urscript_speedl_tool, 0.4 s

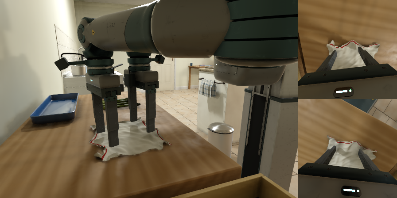R -27 209 528, 0 100 1, 55 0 -84, 93. L -119 209 444, 1 100 0, -55 1 84, 90. Base. Camera 235, 0 24 97, 100 2 0

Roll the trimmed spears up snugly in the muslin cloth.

speedl(in_tool([0.011, 0.046, -0.001, 0.00, -0.01, 0.39]), a=5) # right
rq_move(77) # right
speedl(in_tool([0.002, 0.052, -0.001, -0.02, 0.00, 0.37]), a=5) # left
rq_move(84) # left
set_base([0.000, 0.000, 0.000])
